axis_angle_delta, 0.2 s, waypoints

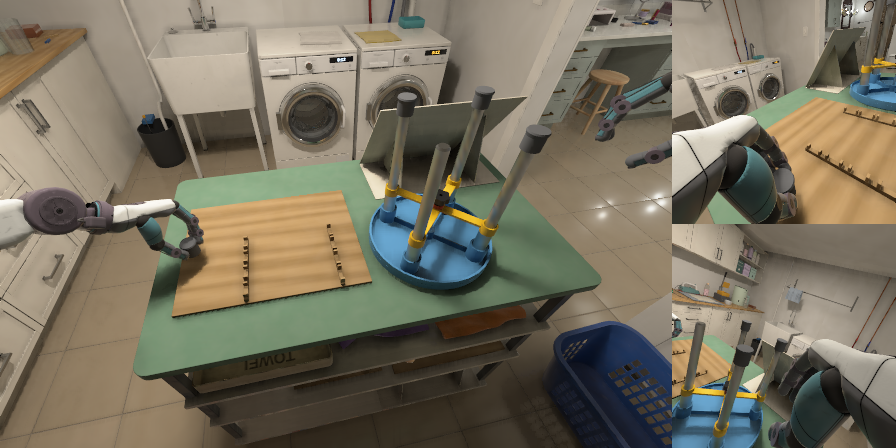R 702 -431 342, 10 38 -92, 75 57 32, 40, tips 22 28 153, 30 88 154, 6 88 154. L 626 399 69, -5 -42 -91, -97 23 -5, 25, tips 21 -35 153, 30 -80 154, 6 -81 154. Base. Head 6 46. Camera 199 8 617, 69 7 -72, 10 -99 0

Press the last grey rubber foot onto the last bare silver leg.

right position: 0.0 0.0 0.0; gripper: 4.1; thumb: 0.0 -0.1 0.0; index: 0.0 0.0 0.0; middle: 0.0 0.0 0.0
left position: 0.0 0.0 1.1; rotation: -0.59 0.76 -0.28 0.2; gripper: 1.1; thumb: 0.2 -2.2 -0.7; index: -0.1 1.5 -0.5; middle: 0.0 0.9 -0.3
